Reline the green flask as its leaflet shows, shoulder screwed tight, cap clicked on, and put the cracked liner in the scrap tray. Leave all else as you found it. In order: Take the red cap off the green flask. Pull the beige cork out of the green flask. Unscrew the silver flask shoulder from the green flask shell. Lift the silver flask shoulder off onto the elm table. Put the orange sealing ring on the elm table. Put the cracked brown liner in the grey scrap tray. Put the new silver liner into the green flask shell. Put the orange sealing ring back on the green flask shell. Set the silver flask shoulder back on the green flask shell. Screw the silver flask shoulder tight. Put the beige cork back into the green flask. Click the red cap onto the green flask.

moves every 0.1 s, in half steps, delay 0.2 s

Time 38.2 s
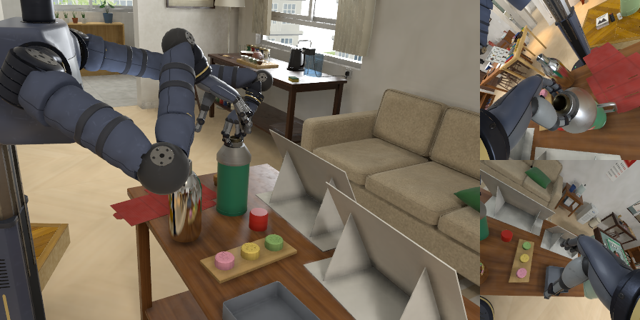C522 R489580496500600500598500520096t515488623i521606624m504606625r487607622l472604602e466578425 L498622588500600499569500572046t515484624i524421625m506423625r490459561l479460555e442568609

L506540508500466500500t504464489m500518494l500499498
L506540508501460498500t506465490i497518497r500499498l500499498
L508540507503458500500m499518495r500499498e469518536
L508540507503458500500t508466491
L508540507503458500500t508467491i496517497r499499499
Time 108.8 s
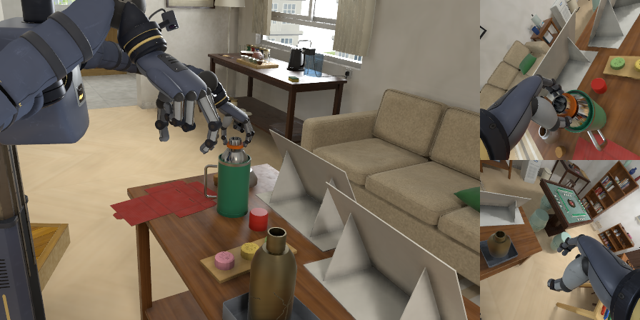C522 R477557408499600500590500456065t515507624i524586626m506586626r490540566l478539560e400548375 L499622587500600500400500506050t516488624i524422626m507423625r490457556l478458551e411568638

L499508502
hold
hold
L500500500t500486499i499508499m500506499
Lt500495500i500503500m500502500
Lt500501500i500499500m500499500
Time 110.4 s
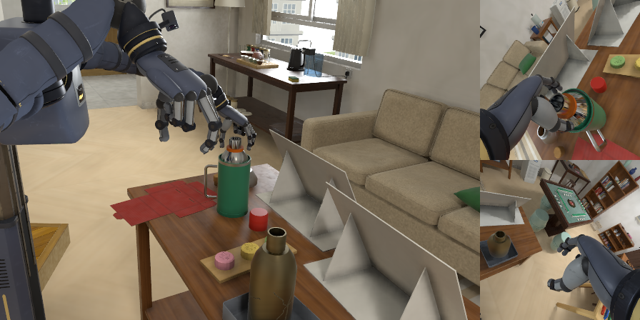C522 R477557408499600500590500456065t515507624i524586626m506586626r490540566l478539560e400548375 L499625587500600500400500506075t516499625i524408626m507408625r490458562l478460556e411569638

L500442500500498500500r500500502
L502428504500496500500l501500501
L505438522500490500500
L508462546500484500500i500499500r500501502e492474509
L510494572500480500500i499500500r500501501l500501501
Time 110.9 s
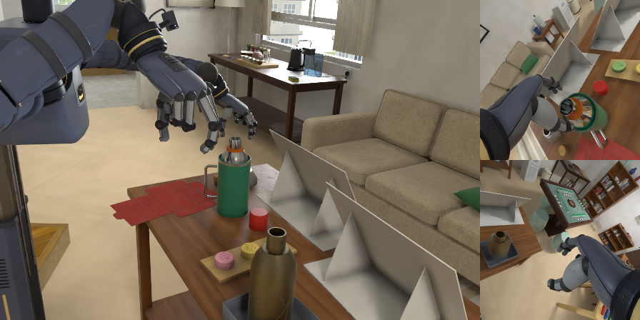C522 R477557408499600500590500456065t515507624i524586626m506586626r490540566l478539560e400548375 L499613587500600500400500504076t516499625i524408626m507408625r490459564l478460558e412565639

L512522587500476500500i500499500r500501501
L514544591500474500500t500495500i500502500m500503500r500500499l500500499
L517554588500474500500t499499500i500501500m500501500r500500501l501500500
L516560582500476500500t500495500i500502500m500503500r500500499
L516562577500476500500t500501500i500500499m500499500r500500501l500500501
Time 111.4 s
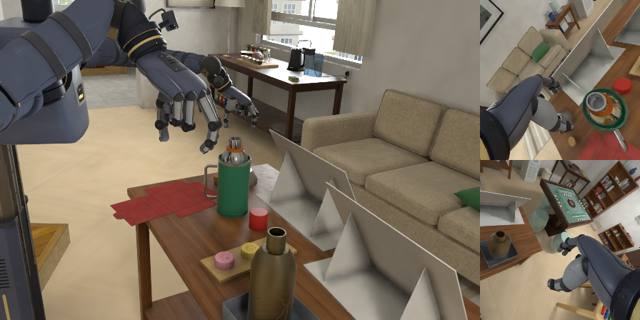C522 R477557408499600500590500456065t515507624i524586626m506586626r490540566l478539560e400548375 L502613606500600500401500485075t516498625i524408626m507409625r490460566l478461559e407563642

L514566576500474500500
L513568574501474498500i500499500
L511572573501474498500e512522489
L509576569501476498500t500501500e517522486
L512580563501476498500
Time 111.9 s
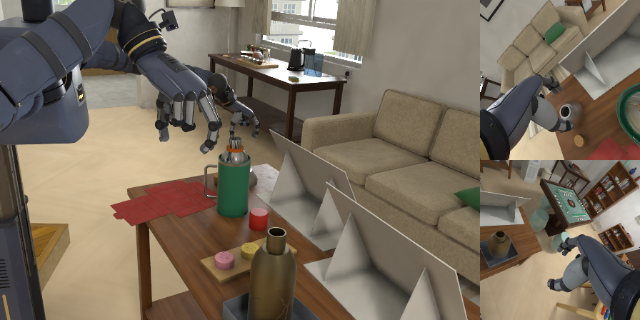C522 R477557408499600500590500456065t515507624i524586626m506586626r490540566l478539560e400548375 L506631628500600500408500462073t515497625i524409625m507409625r490460566l478461560e407569640

L511584557502474501500
L508582546500476500500
L504574535501480498500
L500556521501484498500
L501536508501490498500
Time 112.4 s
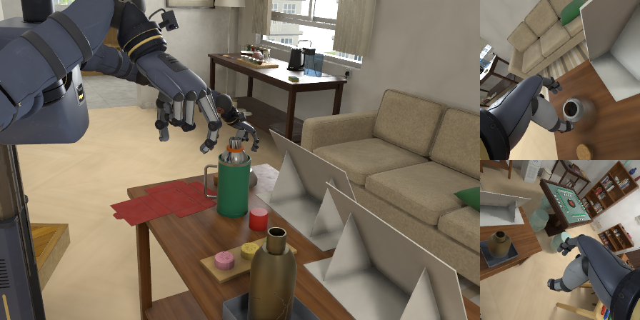C522 R477557408499600500590500456065t515507624i524586626m506586626r490540566l478539560e400548375 L509653644499600499419499441074t515498625i524408625m507409625r490460566l478461560e413578634

L500518503
hold
hold
hold
L498516499
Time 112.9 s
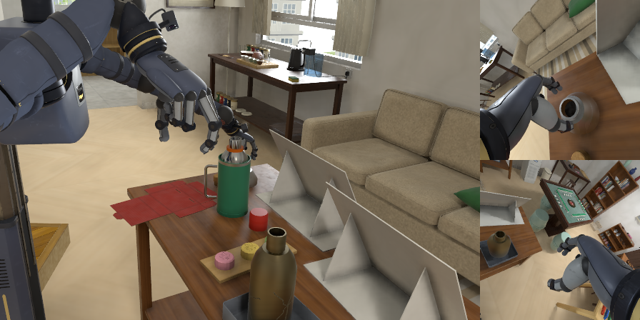C522 R477557408499600500590500456065t515507624i524586626m506586626r490540566l478539560e400548375 L509662647500600500424500435074t515498625i524408625m507409625r490460566l478461560e416582630

L497532497t500497500i500504500m500504500
L497536497t500489500i500512500m500512500
L497528500t500489500m500512500
L500518500t500490500i500511500m500512500
L499506502t500490500i500505500m500505500
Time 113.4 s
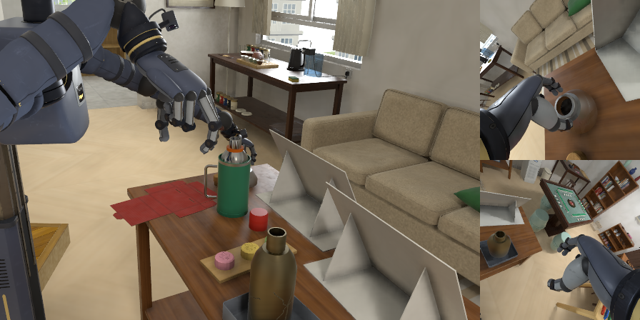C522 R477557408499600500590500456065t515507624i524586626m506586626r490540566l478539560e400548375 L509668647500600500424500435060t515491625i524416626m507417625r490460566l478461560e417585628

Lt500503500i500505500m499500500
L500500500t500495500i499503500m500504499r500500499l500500499
Lt501482497i499510498m500511497r500500497l501500498
Lt502467492i498514497m500515495l501500497
L500496500t503465491i499516497m499515495r500500497
L498482499t503464490i498519496m499518494r500500497l501500497
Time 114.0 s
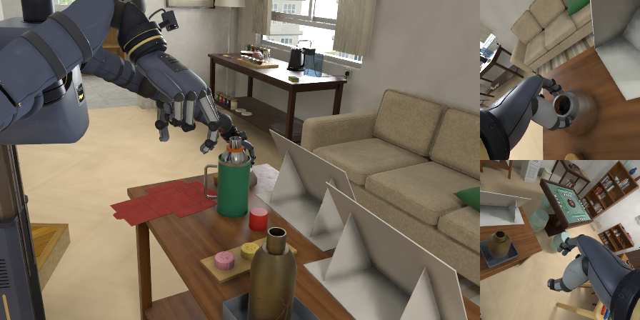C522 R477557408499600500590500456065t515507624i524586626m506586626r490540566l478539560e400548375 L509669647500600500424500435050t515488625i524423626m506423625r490460566l478461559e417586627

L498464499t503465491r500500497e492478519
L500438497r500500497l501499498e488466529
L501416496m500518495r500500497l500500498e483460533
L500404494e483458533
L499398492r500499497l500500498
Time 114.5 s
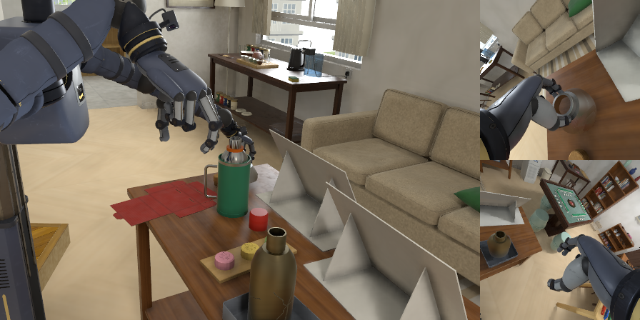C522 R477557408499600500590500456065t515507624i524586626m506586626r490540566l478539560e400548375 L509662647500600500424500435047t515485625i523423625m506424625r490460561l479461555e415582631

L496396486500502503500
L496396480t502466491i499518496m500517495
L497398476500502500500t502467491r500499499l500499499
L498400469e493460515
L497402461
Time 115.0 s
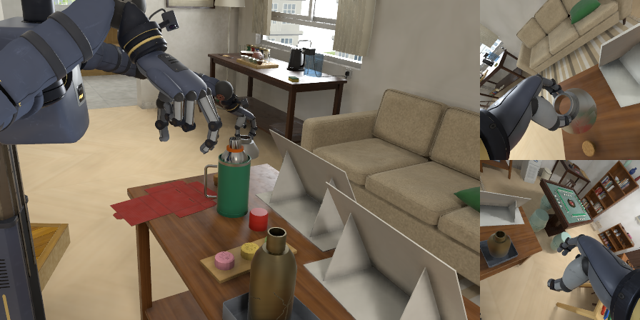C522 R477557408499600500590500456065t515507624i524586626m506586626r490540566l478539560e400548375 L508638644500600501424500436047t515486625i524423625m506424625r490459557l479460552e410571638

L495406454499502502500t502468492i498517497r499499499l500499499
L492412445
L490418438m500516495r499499499
L488428429
L485438419500502500500t502469493r500499500e522476493
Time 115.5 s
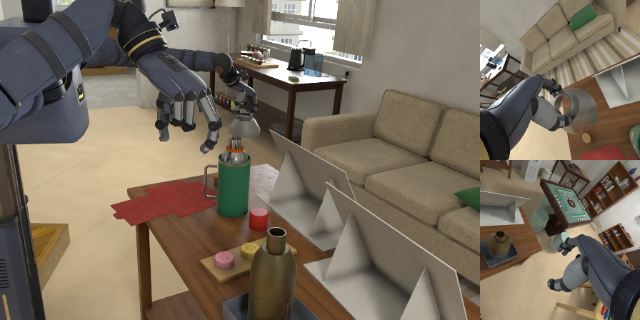C522 R477557408499600500590500456065t515507624i524586626m506586626r490540566l478539560e400548375 L507609632500600500423500437047t515486624i524423625m506425625r490458556l478459551e410562641

L485452410
L484466405
L484482399499502502500
L483496401
L485512408
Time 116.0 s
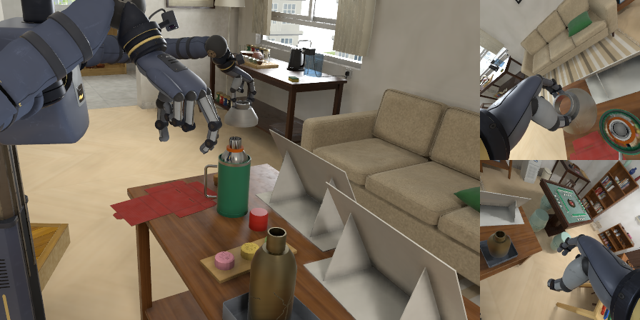C522 R477557408499600500590500456065t515507624i524586626m506586626r490540566l478539560e400548375 L503594610501600501422501437047t515486625i525424625m507425625r490457556l478459551e415558638

L487522420e536512470
L493524447e527506478
L497522473
L498512490499502502500
hold
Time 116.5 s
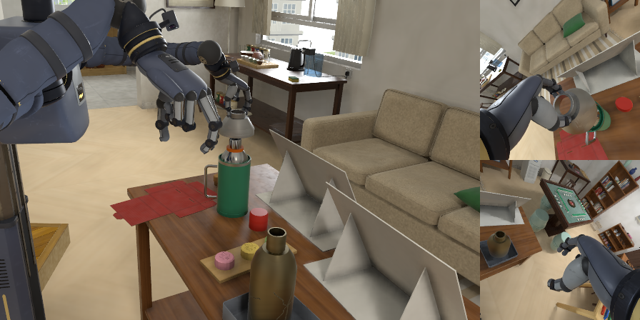C522 R477557408499600500590500456065t515507624i524586626m506586626r490540566l478539560e400548375 L499597587500600501422500438047t515486625i525424625m507425625r490457556l478459551e425560631

hold
L500500500
L500502500
L500512503
L499526504
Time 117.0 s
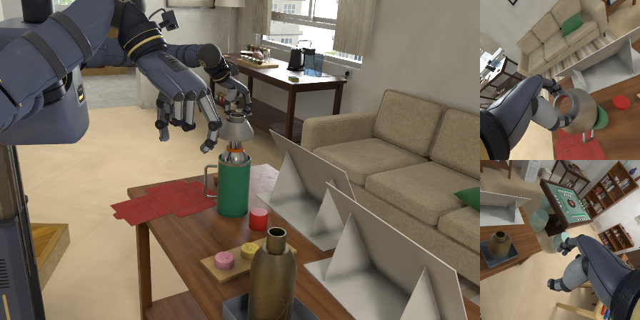C522 R477557408499600500590500456065t515507624i524586626m506586626r490540566l478539560e401549375 L499599586500600500421500438047t515486625i525424625m507425625r490457556l478459551e425561631

L499546504
L499558502
L499548502
L498532499503500497500
L495520496508500491500t503469493i498516497m499515496
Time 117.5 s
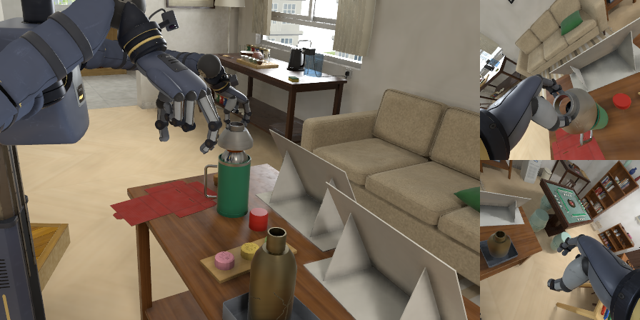C522 R477557408499600500590500456065t515507624i524586626m506586626r490540566l478539560e401549375 L499608587499600500421499438047t515486625i525424625m507425625r490457556l478459551e424565631

L492514493512498484500
L494508495510488485500
L497506497504478493500
L504504501497472497500e520506480
L509504505493468502500
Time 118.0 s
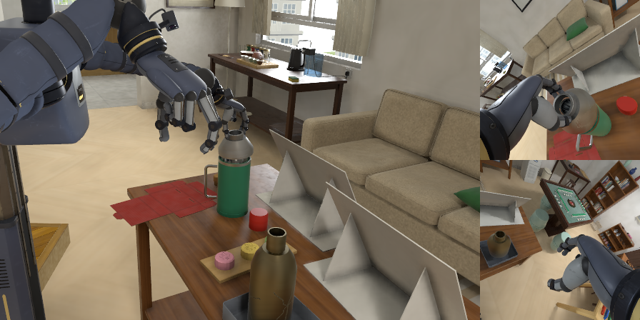C522 R477557408499600500590500456065t515507624i524586626m506586626r490540566l478539560e401549375 L498614586508599507424511436047t516486625i524424626m506425625r490457556l478459551e424569630

L506504505491468508500
L502506504490470512500
L502506501492482509500
L500506500495494506500
L500504500
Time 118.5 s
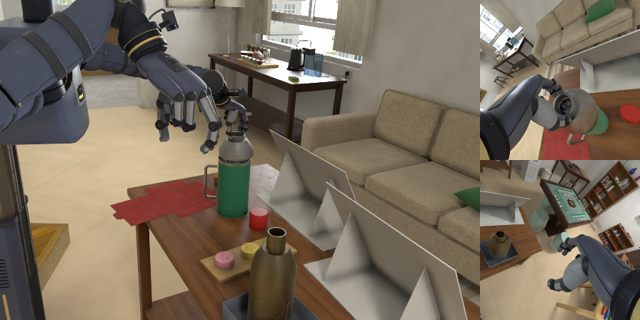C522 R477557408499600500590500456065t515507624i524586626m506586626r490540566l478539560e400548375 L499615587503600502445503417047t516486625i524424626m506425625r490457556l478459551e429571625

hold
hold
hold
L500506500
L499516502
L499520502
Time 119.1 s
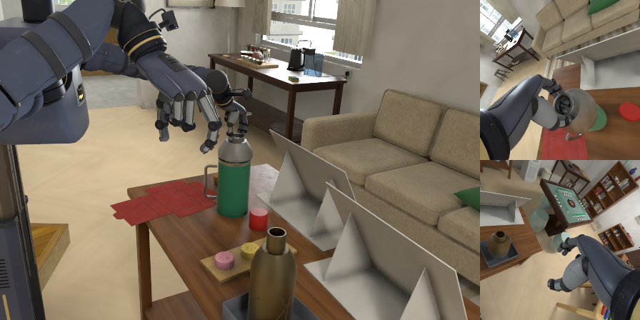C522 R477557408499600500590500456065t515507624i524586626m506586626r490540566l478539560e400548375 L499616587500600500447500415047t516486625i524424626m506425625r490457556l478459551e429572624

L499516502502504501500
L500508500500524500500e487492515
L500506500500548500500e471484533
L502506501500572500500
L502506501500590500500
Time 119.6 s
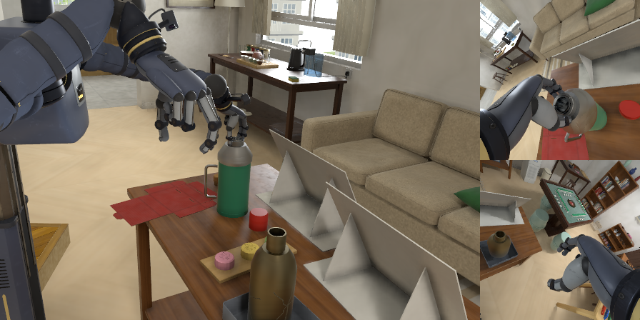C522 R477557408499600500590500456065t515507624i524586626m506586626r490540566l478539560e400548375 L499620587500600500441500419047t516486625i524424625m506425625r490457556l478459551e428573625

L500508500499598502500
L500508500499598502500e444474544
L498508499500594500500t501470493i498516497m500514496e456474533
L497508500500588500500e469472524
L497510500499582502500e487474512
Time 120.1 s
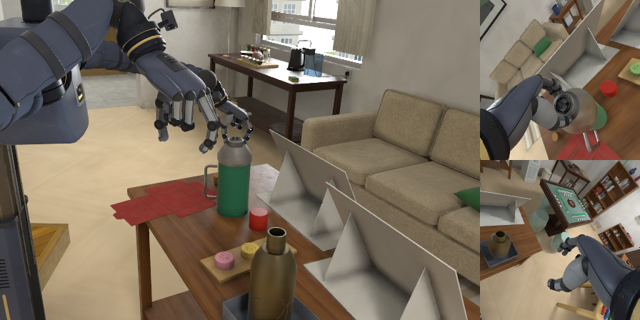C522 R477557408500600500590500456065t515507624i524586626m506586626r490540566l478539560e400548375 L499620587500600501401500486047t516486625i524424625m506425625r490457556l478459551e414567637

L496510502499576502500t502468492i498517496
L496510502499574502500
L496510502499574502500
L497510503499576502500t502468492m501516496
L497508503500580503500
